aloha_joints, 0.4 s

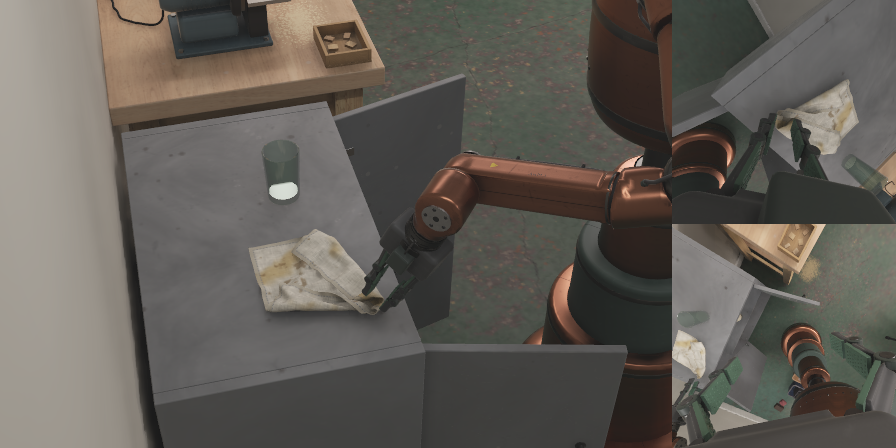R joints 102 25 -66 70 -80 102 -112, 501 94 1326, 0 0 -100, 0 -100 0, 138. L joints -44 60 24 113 67 -55 80, 280 680 963, 41 1 -91, 91 -10 41, 28. Torso joints 578. Camera -309 1710 2177, 41 -62 -67, -85 -53 -3
[-0.769, 1.043, 0.422, 1.975, 1.168, -0.961, 1.393, 0.20, 1.778, 0.429, -1.156, 1.223, -1.396, 1.773, -1.948, 1.00, 0.578]

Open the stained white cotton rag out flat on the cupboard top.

[-0.772, 1.207, 0.490, 1.983, 1.296, -1.091, 1.303, 0.20, 1.778, 0.429, -1.156, 1.223, -1.396, 1.772, -1.949, 1.00, 0.578]
